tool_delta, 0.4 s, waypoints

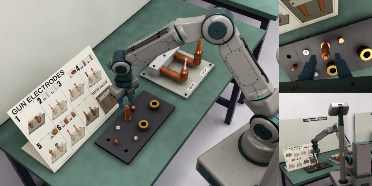R -85 1044 873, 1 100 0, 75 -1 66, 38. Camera 1979, -2 75 66, 100 3 0

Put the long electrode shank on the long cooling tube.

R499500550500500500500
